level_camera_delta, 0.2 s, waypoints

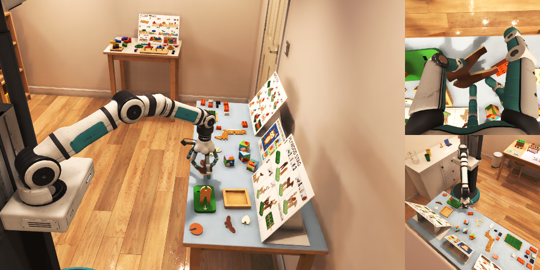R 51 972 1311, 0 100 -1, 84 0 55, 55, tips 0 -33 145, 89 -29 145, 20 32 146, -20 30 145, -92 -30 144. Base. Camera 1048, 3 52 85, 100 -5 0

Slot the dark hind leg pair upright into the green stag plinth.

R494500501500529500485t500506498i500500500m498494498r500497499l500500500 B500500500
